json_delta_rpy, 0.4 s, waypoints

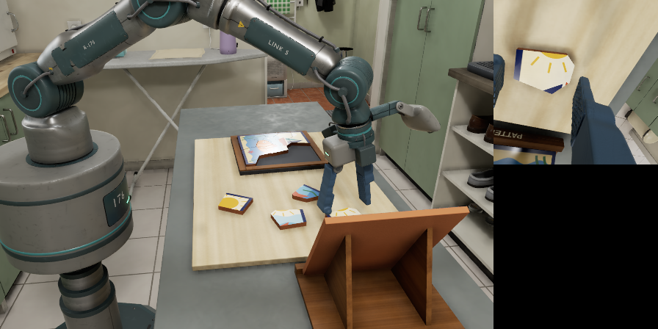R 766 -154 921, 20 7 -98, 91 37 21, 74. Base. Camera 627 -900 1355, -12 89 -44, 99 12 -2

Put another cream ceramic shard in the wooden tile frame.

{"arm": {"position": {"x": -0.9, "y": 2.4, "z": -30.2}}, "base": {"forward": 0.0, "left": 0.1, "turn_left": 0.0}}
